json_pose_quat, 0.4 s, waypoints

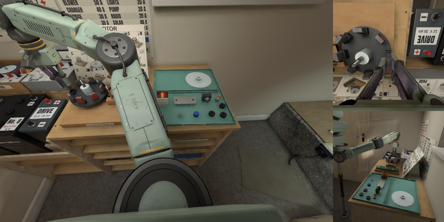R 683 425 135, 0 0 -100, 0 100 0, 9. Base. Head -3 52. Camera 231 -4 467, 62 -4 -78, -6 -100 0
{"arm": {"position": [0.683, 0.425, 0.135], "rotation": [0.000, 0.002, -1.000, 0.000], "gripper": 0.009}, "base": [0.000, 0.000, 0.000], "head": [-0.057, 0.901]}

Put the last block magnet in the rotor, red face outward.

{"arm": {"position": [0.684, 0.425, 0.125], "gripper": 0.000}, "head": [-0.055, 0.899]}
